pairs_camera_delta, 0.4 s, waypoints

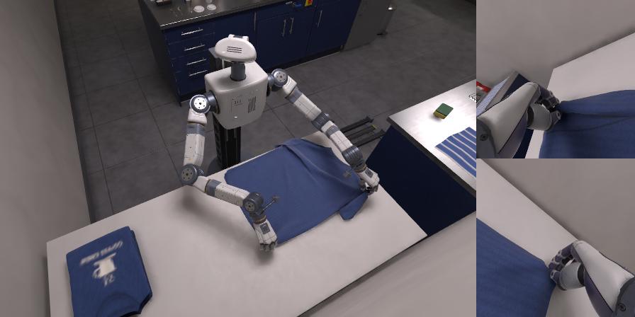R 138 376 1142, 7 69 72, 45 62 -64, 0, tips 17 45 122, 23 58 125, 4 60 125, -12 52 122, -28 54 109. L 622 160 1257, 14 66 73, -80 -36 48, 0, tips 17 -46 121, 23 -59 125, 4 -56 124, -13 -53 122, -28 -55 109. Base. Camera 1183, 0 -59 -81

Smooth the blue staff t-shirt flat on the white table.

R: position x=+4 y=+13 z=-16 rotation rx=-3.8 ry=+1.8 rz=-1.4 thumb thumb_x=+3 thumb_y=+27 thumb_z=-15 index index_x=-3 index_y=-19 index_z=-8 middle middle_x=+0 middle_y=-11 middle_z=-5 ring ring_x=+0 ring_y=+0 ring_z=+0 little little_x=+0 little_y=+0 little_z=+0 | L: position x=+11 y=+9 z=-22 rotation rx=-3.0 ry=+6.8 rz=+1.7 thumb thumb_x=+2 thumb_y=-27 thumb_z=-15 index index_x=-3 index_y=+20 index_z=-8 middle middle_x=+1 middle_y=+8 middle_z=-4 ring ring_x=+0 ring_y=-1 ring_z=+0 little little_x=+0 little_y=-1 little_z=+0 | base forward=+0 left=+0 turn_left=+0.0
